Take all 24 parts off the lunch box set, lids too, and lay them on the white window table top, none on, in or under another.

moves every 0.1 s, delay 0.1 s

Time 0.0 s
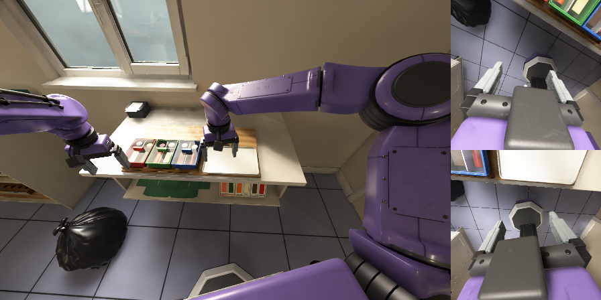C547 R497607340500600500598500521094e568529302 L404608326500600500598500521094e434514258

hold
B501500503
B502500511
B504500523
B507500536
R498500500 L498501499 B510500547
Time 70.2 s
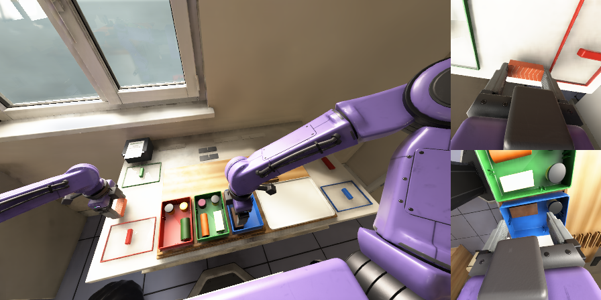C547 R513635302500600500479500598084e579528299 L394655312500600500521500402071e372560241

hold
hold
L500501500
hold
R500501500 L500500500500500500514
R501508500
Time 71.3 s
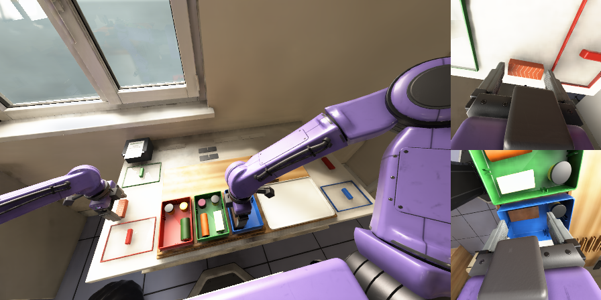C547 R513642302500600500479500598084e574531302 L394654312500600500521500402085e372560240

R501517497 L501456499e498493484
R501515497 L501461499
R500515499 L500474500
R500514499 L500486500
R500510500
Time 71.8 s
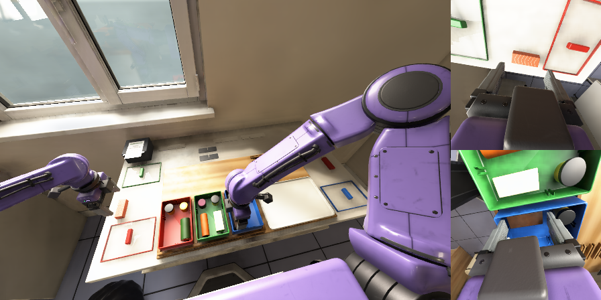C547 R513649302500600500479500598084e571534305 L394640312500600500520500402085e371558235

hold
hold
hold
hold
R500500500500500500483 L510499497500500500496
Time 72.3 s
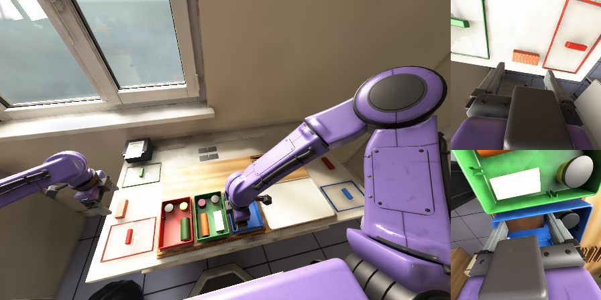C547 R513650302500600500479500598084e570534306 L394639312500600500520500402085e372557235

L521498494
L533497491
L540497489
R500496500 L543497488
R500490500 L544497488e505490509
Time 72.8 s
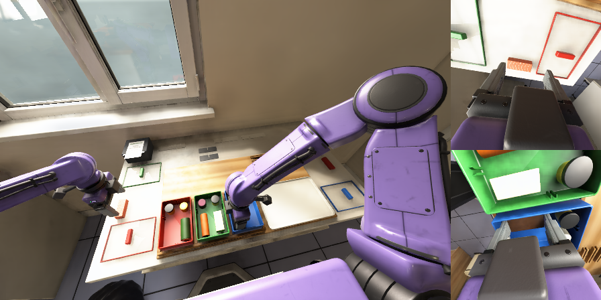C547 R513650302500600500479500598071e570534306 L405638309500600500520500402081e373554237

R500481500 L544497488e506490511
R501472500 L545497487e507489513
R502464501 L545496487e509487515
R506459503 L545496487
R519464511 L545496487
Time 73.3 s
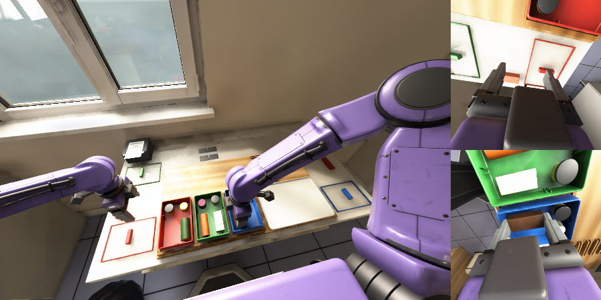C547 R513640302500600500479500598071e577530301 L422637304500600500521500402081e376550242

R534472521e553502478 L545496488
R552484531e564514477 L545497488
R565494539e570524475 L546496488
R573501543e570530472 L546497487
R577504545e565535470 L545496487
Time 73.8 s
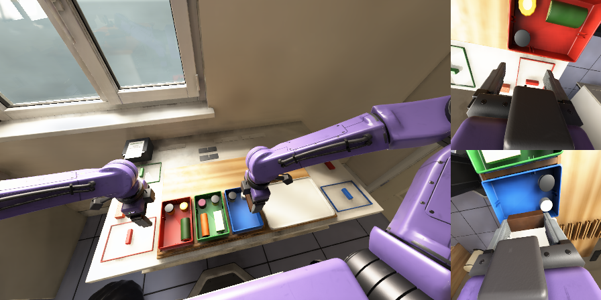C547 R531633313499600500479500598071e600534292 L438635300500600500521500402081e382543250

R578506546e558537469 L545497487
R578507546e550538469 L544497488
R579508546e542539471 L545497488
R579508546e534538474 L545497488
R579508546e527534478 L541497488
